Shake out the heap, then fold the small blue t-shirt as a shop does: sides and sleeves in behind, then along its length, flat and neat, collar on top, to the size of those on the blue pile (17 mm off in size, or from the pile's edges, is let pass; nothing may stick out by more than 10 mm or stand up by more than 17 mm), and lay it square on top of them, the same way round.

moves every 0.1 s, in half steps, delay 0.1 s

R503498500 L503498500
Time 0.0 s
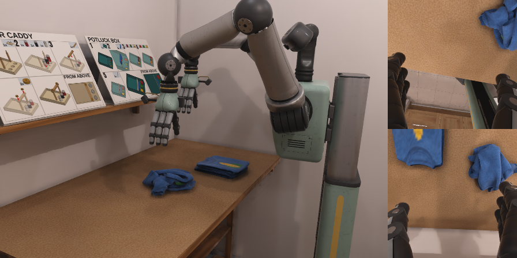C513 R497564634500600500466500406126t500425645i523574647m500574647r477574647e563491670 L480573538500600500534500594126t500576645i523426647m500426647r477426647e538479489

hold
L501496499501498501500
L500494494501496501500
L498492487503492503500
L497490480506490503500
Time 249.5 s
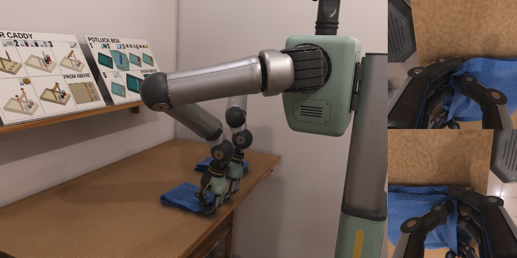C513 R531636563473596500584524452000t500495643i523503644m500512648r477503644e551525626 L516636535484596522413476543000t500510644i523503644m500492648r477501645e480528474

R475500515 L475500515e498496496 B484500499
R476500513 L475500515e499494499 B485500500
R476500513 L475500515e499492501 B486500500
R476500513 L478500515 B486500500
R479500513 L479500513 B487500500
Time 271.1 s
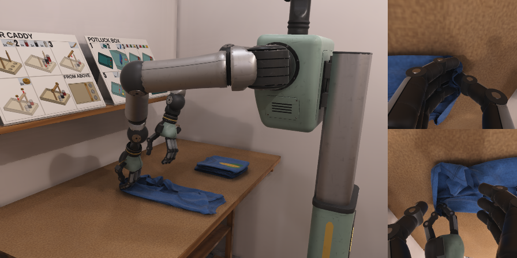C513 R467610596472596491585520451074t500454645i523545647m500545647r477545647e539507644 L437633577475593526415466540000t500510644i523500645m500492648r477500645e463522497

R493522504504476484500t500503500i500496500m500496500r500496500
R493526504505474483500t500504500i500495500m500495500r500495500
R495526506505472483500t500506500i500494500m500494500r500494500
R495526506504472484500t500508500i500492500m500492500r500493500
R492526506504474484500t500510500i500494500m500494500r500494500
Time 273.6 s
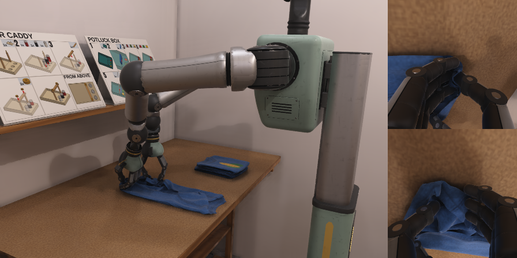C513 R463633600507599493600493498035t500472645i523525647m500526647r477526647e522522616 L437633577475593526415466540000t500510644i523500645m500492648r477500645e463522497

R503508500
Rr500499500
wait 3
Rt500503499i500499500m500499500r500498500
Rt500507498i500497499m500497499r500497499
Rt500510497i500495499m500495499r500495499
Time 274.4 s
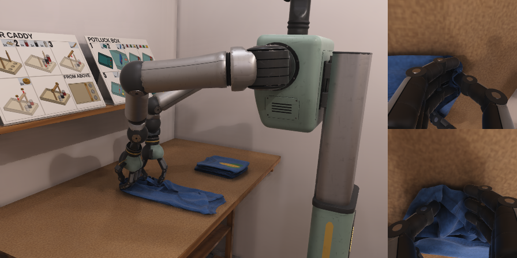C513 R463635600506600492600493498035t500473645i523525647m500525647r477525647e522523615 L437633577475593526415466540000t500510644i523500645m500492648r477500645e463522497

Rm500495499
Rt500510497i500494499m500494499r500494499
R506498500m500495499r500495499
Rt500507498i500495499m500495499r500494499
Rt500505499i500496499m500496499
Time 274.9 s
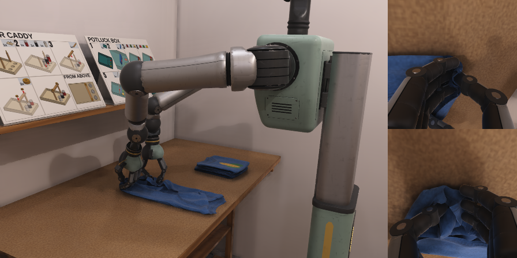C513 R463635600506600493600493498016t500485642i523518645m500519645r477519646e522523615 L437633577475593526415466540000t500510644i523500645m500492648r477500645e463522497

Rt500502501i500497500m500497500
Rt500503500i500497500m500497500r500497500
R503500500
Rt500505499i500496500m500496500r500496500
Rt500503500
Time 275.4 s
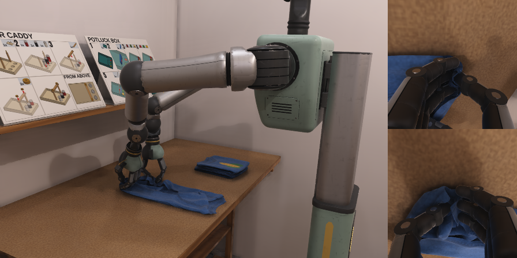C513 R463636600506600493600493498006t500490641i523513645m500514645r477514645e522523615 L437633577475593526415466540000t500510644i523500645m500492648r477500645e463522497

Rt500503500m500497500
R504498501t500503499i500497499m500496499r500497499
Rt500504499r500497499
Rt500504499i500497499m500496499r500496499
R506498500t500504499
Rt500504499i500498500m500495499
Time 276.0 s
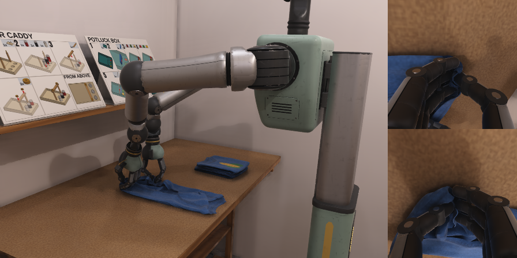C513 R463636600506600493600493498000t500493641i523509644m500512645r477509644e522523615 L437633577475593526415466540000t500510644i523500645m500492648r477500645e463522497

Rt500505498i500498500r500498500
hold
Ri500498500m500494498
Rt500505498
Rr500499500
Rm500493498
hold
Rt500506498i500499500r500499500
hold
Rr500498500
Ri500499500m500492498
Rt500506497
Ri500499500
Rt500507497m500491497r500498499
Ri500499500
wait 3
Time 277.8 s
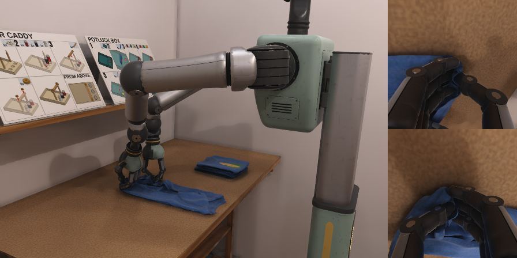C513 R463636600506600493600493498000t500495642i523503644m500512647r477504644e523523616 L437633577475593526415466540000t500510644i523500645m500492648r477500645e463522497

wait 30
R503492500
R501484501499502504500
R500478503499502507500
R500476506500502508500
R500476506500502508500t500507497
R499476504497502509500
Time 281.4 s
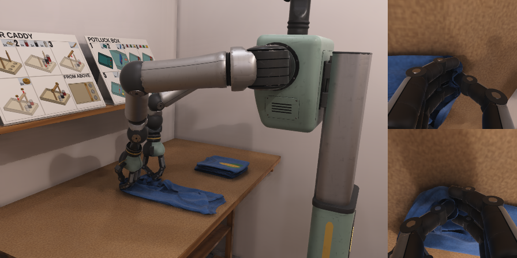C513 R463632600503600492600497497000t500495642i523503644m500512647r477504644e524520621 L437633577475593526415466540000t500510644i523500645m500492648r477500645e463522497

R500480506497502509500i500499500
R500484508499502510500m500490497
R500488508497502509500r500499500
R500492508499502507500
R500496511500500506500t500508496
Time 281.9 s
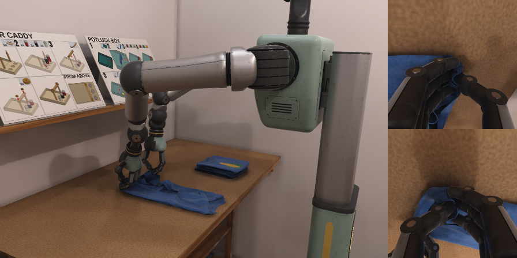C513 R462627602494599491600505495000t500495643i523503644m500512647r477503644e528516629 L437633577475593526415466540000t500510644i523500645m500492648r477500645e463522497

R500496511500500506500
R499498513500500506500
R500500514502500504500
R502502516502502504500
R503500517503502506500
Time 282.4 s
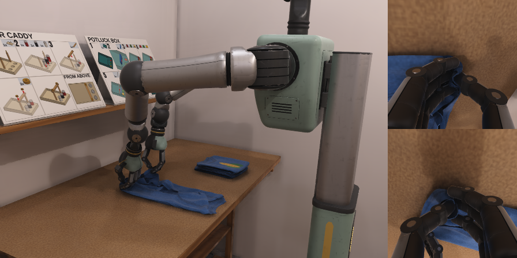C513 R461627606489599491599511495000t500495643i523503644m500512647r477503644e530516632 L437633577475593526415466540000t500510644i523500645m500492648r477500645e463522497

R505500518
R505502518502500504500
R505504521500500506500
R506504522502500504500
R506506522502500504500
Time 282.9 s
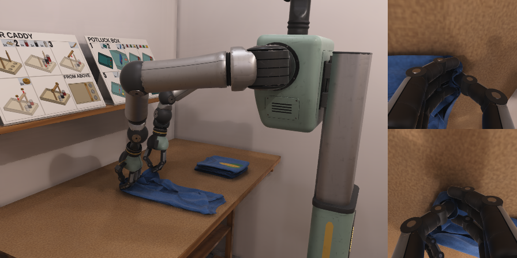C513 R461628611485599493599515494000t500495643i523503644m500512647r477503644e533516636 L437633577475593526415466540000t500510644i523500645m500492648r477500645e463522497

R505506518502500504500
R505506515
R505502510500502503500
hold
hold
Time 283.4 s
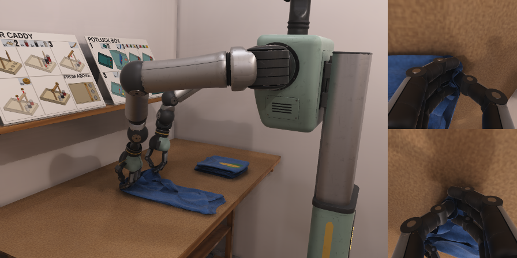C513 R462630616482598494598518494000t500495643i523503644m500512647r477503644e535517639 L437633577475593526415466540000t500510644i523500645m500492648r477500646e463522497

hold
hold
R500500503501500501500
R499500504503502503500
R497502506502504504500
R496502504502506507500
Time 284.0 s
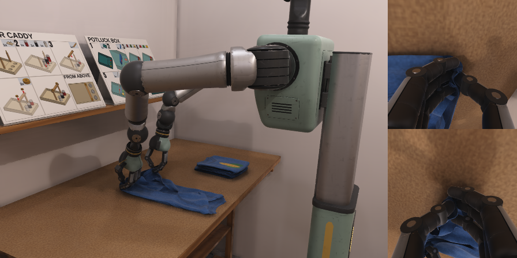C513 R461630617480598495598519493000t500495643i523503644m500512647r477503644e535517639 L437633577475593526415466540000t500510644i523500645m500492648r477500646e463522497

R496502507502506507500
R496500507502506507500
R495502506503506508500
R495502506504506507500
R497502506503504506500
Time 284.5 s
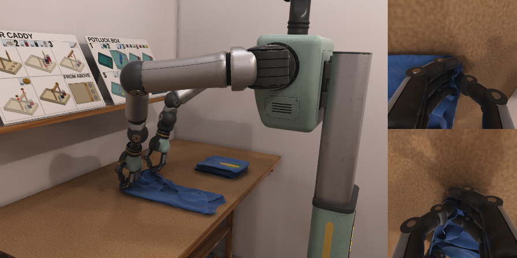C513 R459631619473596498596526488000t500495643i523503644m500512647r477503644e537518641 L437633577475593526415466540000t500510644i523500645m500492648r477500646e463522497

R496502504502504507500
R496502504502504504500
R497498506500504503500
hold
hold
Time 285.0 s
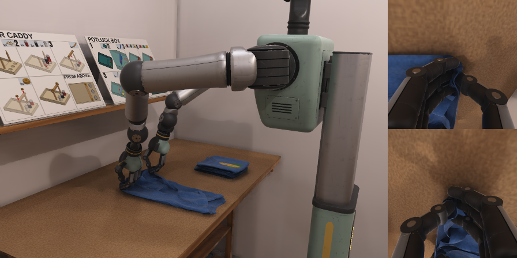C513 R458632620470595500594530485000t500495643i523503644m500512647r477503644e537519641 L437633577475593526415466540000t500510644i523500645m500492648r477500646e463522497

R501498499
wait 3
R501496496
R500492492500502500500
R500488489497506500500
R500486486497506500500
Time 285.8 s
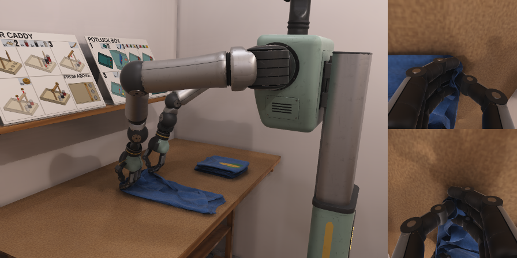C513 R457631619470595500594530483000t500495643i523503644m500512647r477503644e537519641 L437633577475593526415466540000t500510644i523500645m500492648r477500646e463522497

R498486484497506500500
R499488483497506500500
R499490483496506499500
R498490484496506499500
R497492483497506500500
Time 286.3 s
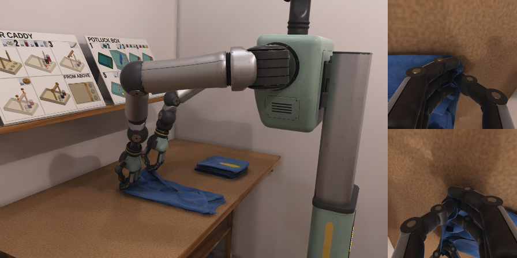C513 R456628615470595499593529477000t500495643i523503644m500512647r477503644e537519641 L437633577475593526415466540000t500510644i523500645m500492648r477500645e463522497

R497496483497506500500
R497498483497506500500
R495498485497506500500
R495498485497506500500
R495498485497506500500
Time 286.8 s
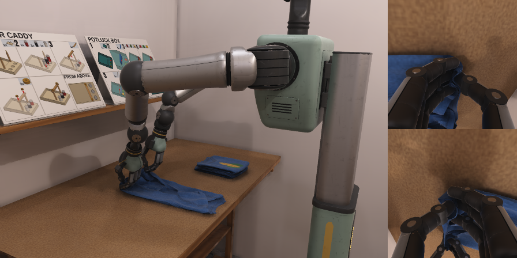C513 R455628611470595498591528471000t500495643i523503644m500512647r477503644e535519639 L437633577475593526415466540000t500510644i523500645m500492648r477500645e463522497

R497500483497506500500
R497502483494506500500
R495504482494506500500
R494504483497506500500
R494504483497506500500
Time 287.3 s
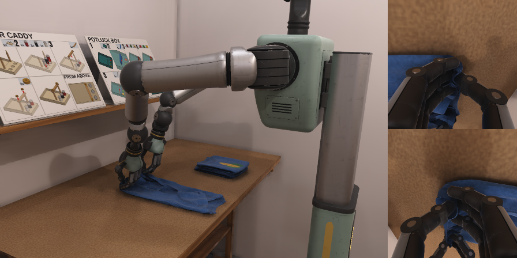C513 R453629606470595496590526464000t500495643i523503644m500512647r477503644e534521636 L437633577475593526415466540000t500510644i523500645m500492648r477500645e463522497

R494504483497504500500
R495506485497504500500
R495506487497506500500m500489496
R498504490
R498502493499502501500
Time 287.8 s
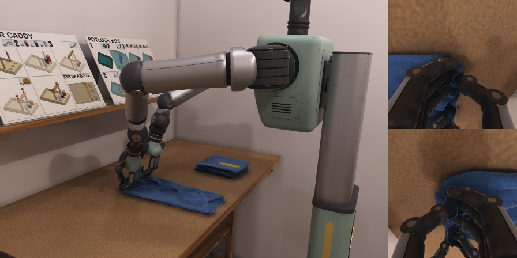C513 R451630602471595495588525460000t500495643i523503644m500512647r477503644e532524633 L437633577475593526415466540000t500510644i523500645m500492648r477500645e463522497

hold
R501498499
R501498499
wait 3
R501500499
R499502499500500503500
R496504499
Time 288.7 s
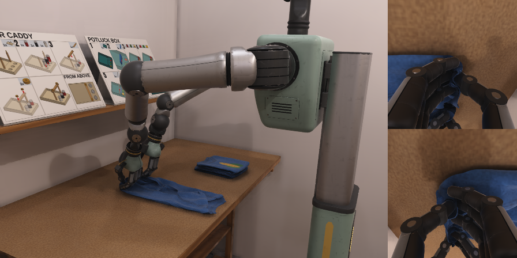C513 R450631601470595495588525459000t500495643i523503644m500512647r477503644e531525632 L437633577475593526415466540000t500510644i523500645m500492648r477500645e463522497

R494506497499502504500
R493506496499502504500
R494506497499500504500
R493504496500500506500
R494504497
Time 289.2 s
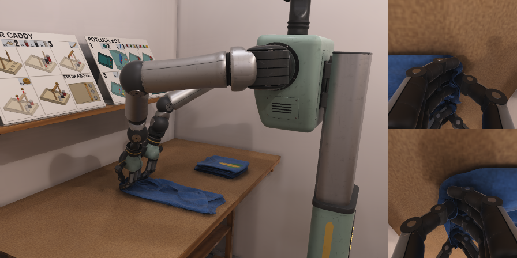C513 R448633600467594494586528458000t500495643i523503644m500512647r477503644e531527632 L437633577475593526415466540000t500510644i523500645m500492648r477500645e463522497

R496502499500500503500
R499502499500500503500
hold
R501500499
hold
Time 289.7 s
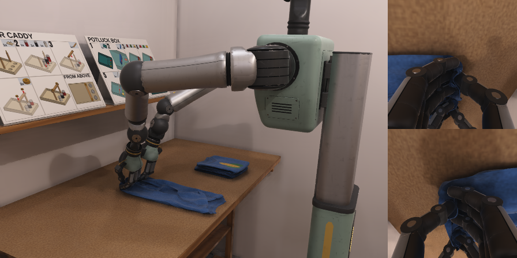C513 R446634600464593494585530458000t500495643i523503644m500512647r477503644e531528631 L437633577475593526415466540000t500510644i523500645m500492648r477500645e463522497

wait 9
Rt500504498i500501501m500491497r500501501
Rt500498501i500505502m500495498r500505502
R503496500t500491502i500509502m500500499r500509502
Rt500491502i500509502r500509502
Rt500491502i500506501m500501499
Rt500496501m500501500
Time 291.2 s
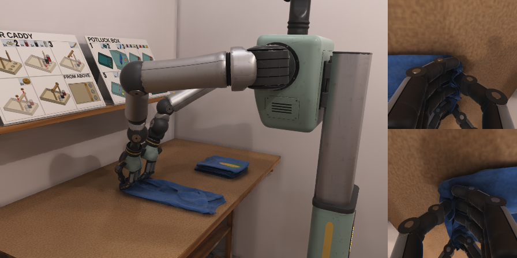C513 R446634600464593494585530458005t500489644i523510646m500512647r477510646e531528631 L437633577475593526415466540000t500510644i523500645m500492648r477500645e463522497

hold
Rt500499500i500502500m500502500r500502500
R501496499t500497500i500503500m500503500r500503500
Rr500503500
R503496500
Ri500501500m500501500
R504494501t500498500i500503500m500503500r500503500
